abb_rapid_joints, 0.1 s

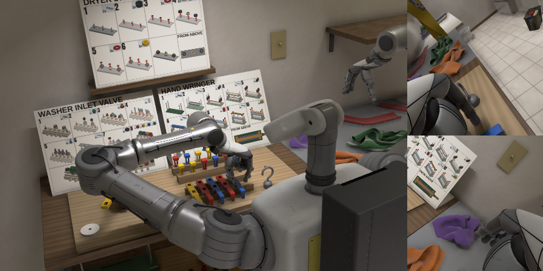R joints 154 118 -122 98 -82 85 -172, 460 -514 250, 0 0 -100, 100 0 0, 104, tips 9 -10 133, 25 112 135, 7 113 135, -11 113 131. L joints 91 51 -68 126 105 -54 -4, 469 -38 74, 0 0 -100, 13 99 0, 8, tips 16 -33 134, 17 -68 135, 7 -47 80, -11 -44 71. Torso joints 539. Base. Camera -627 596 826, 82 -39 -42, -46 -89 -8
T_ROB_R: MoveAbsJ [154.5,117.9,-122.4,97.5,-81.9,84.6,-172.4], vmax, fine, tool0;
T_ROB_R: g_MoveTo 103.7;
T_ROB_R: Set_thumb [8.8,-9.9,133.1];
T_ROB_R: Set_index [24.9,112.3,134.9];
T_ROB_R: Set_middle [6.5,112.7,135.3];
T_ROB_R: Set_ring [-11.4,113.1,131.3];
T_ROB_L: MoveAbsJ [91.0,50.7,-67.7,126.0,104.9,-53.7,-3.5], vmax, fine, tool0;
T_ROB_L: g_MoveTo 7.9;
T_ROB_L: Set_thumb [15.7,-33.3,133.9];
T_ROB_L: Set_index [16.8,-68.0,135.3];
T_ROB_L: Set_middle [6.7,-46.7,80.2];
T_ROB_L: Set_ring [-10.8,-43.8,71.1];
Set_torso [539.3];
Set_base [0.0,0.0,0.0];

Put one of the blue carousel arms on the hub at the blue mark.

T_ROB_L: MoveAbsJ [89.8,50.4,-68.5,126.1,103.8,-53.3,-4.4], vmax, fine, tool0;
T_ROB_L: g_MoveTo 8.0;
T_ROB_L: Set_thumb [15.2,-33.2,133.8];
T_ROB_L: Set_index [16.7,-68.3,135.2];
T_ROB_L: Set_middle [6.6,-46.8,80.4];
T_ROB_L: Set_ring [-10.8,-43.8,71.2];
Set_base [0.2,-0.1,0.0];
